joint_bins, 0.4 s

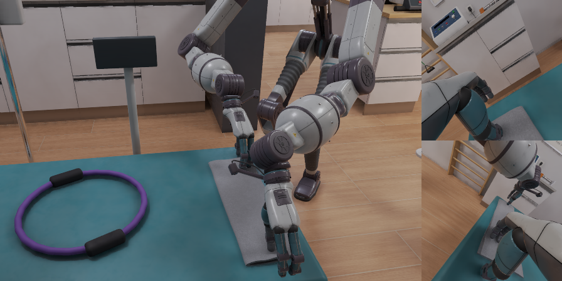R joints 64 29 -59 102 32 -52 13, 661 50 24, 5 6 -100, 68 72 8, 70, tips 22 13 154, 30 103 155, 5 103 154. L joints 80 13 -27 45 -18 -61 69, 1009 354 38, 14 16 -98, -68 -70 -21, 71, tips 21 -11 153, 30 -103 155, 6 -103 155. Torso joints 303. Camera 1599 565 688, -72 -50 -49, -58 82 1

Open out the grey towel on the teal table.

128 128 128 128 128 128 128 150 128 128 128 128 128 128 129 128 128 115 138 127 165 135 107 121 150 128 128 128 128 128 128 128 128 128 128
